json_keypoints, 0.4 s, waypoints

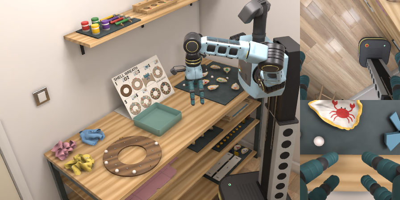R 238 -747 93, 9 -11 -99, 74 67 -1, 29, tips 18 -22 131, 19 23 131, -19 23 131, -19 -23 131. L 449 356 526, 0 0 -100, 0 -100 0, 112, tips 19 66 131, 19 -66 131, -19 -66 131, -19 66 131. Base. Camera 659 1522 1242, -2 -85 -53, -99 9 -10
{"right": {"points": [227.5, -734.7, 212.1, 219.9, -763.8, 93.4, 256.2, -730.9, 93.1], "thumb": [18.5, -22.5, 130.7], "index": [18.6, 22.7, 130.7], "middle": [-18.6, 23.0, 131.0], "ring": [-18.6, -23.0, 131.1]}, "left": {"points": [448.8, 356.6, 645.7, 448.8, 290.6, 525.8, 448.8, 422.3, 525.6], "thumb": [18.6, 66.1, 131.0], "index": [18.6, -66.1, 131.0], "middle": [-18.6, -66.1, 131.0], "ring": [-18.6, 66.1, 131.0]}, "base": [0.0, 0.0, 0.000]}

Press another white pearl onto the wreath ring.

{"right": {"points": [227.8, -737.0, 211.1, 220.4, -765.8, 92.3, 256.6, -732.8, 92.1], "index": [18.6, 22.6, 130.7], "middle": [-18.6, 22.6, 130.9], "ring": [-18.6, -23.1, 131.0]}, "left": {"points": [448.4, 354.0, 646.1, 448.4, 288.3, 526.0, 448.4, 420.0, 526.2]}, "base": [-48.7, -42.1, 0.000]}
